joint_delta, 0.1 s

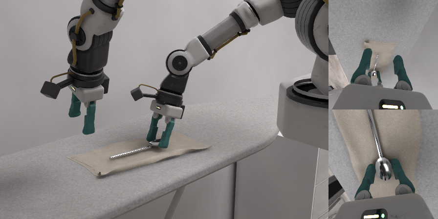R joints -1 81 48 68 -48 39 -36, 512 128 903, 3 34 -94, 99 -12 -1, 36. L joints 43 40 23 103 -13 24 -113, 502 345 1010, 30 -3 -95, 95 -11 31, 50. Torso joints 776. Camera -229 790 1299, 70 -65 -31, -68 -73 -1

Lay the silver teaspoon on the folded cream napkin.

R496504495495498496502490
